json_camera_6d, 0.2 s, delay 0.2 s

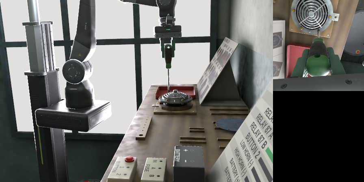R 134 -155 1299, 5 97 22, -99 7 -8, 31. Base. Camera 378, -4 -97 -23
{"arm": {"position": [0.134, -0.155, 1.299], "rotation": [0.093, 0.220, -0.971, -0.995, 0.066, -0.081], "gripper": 0.031}, "base": [0.000, 0.000, 0.000]}

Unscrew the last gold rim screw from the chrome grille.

{"arm": {"position": [0.131, -0.150, 1.299], "rotation": [0.833, 0.099, -0.544, -0.552, 0.209, -0.807], "gripper": 0.021}, "base": [0.000, 0.000, 0.000]}
